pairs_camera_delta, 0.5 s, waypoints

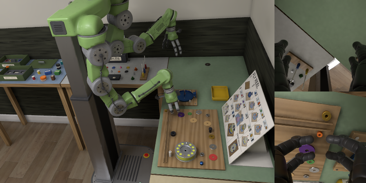R 229 110 1558, 32 77 55, 0 -58 81, 21, tips 18 -18 131, 18 18 131, -18 18 131, -18 -19 130. L 245 -293 1846, 12 81 58, 54 44 -72, 126, tips 18 74 147, 18 -74 147, -18 -74 147, -18 74 147. Base. Camera 1041, -12 -81 -58

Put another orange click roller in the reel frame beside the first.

R: position x=+1 y=+7 z=+5 rotation rx=+0.1 ry=+0.0 rz=-0.1 grip=-3 thumb thumb_x=+0 thumb_y=+3 thumb_z=+0 index index_x=+0 index_y=-3 index_z=+0 middle middle_x=+0 middle_y=-2 middle_z=+0 ring ring_x=+0 ring_y=+2 ring_z=+0 | L: position x=+0 y=+0 z=+0 rotation rx=+0.0 ry=+0.0 rz=+0.0 | base forward=+0 left=+0 turn_left=+0.0
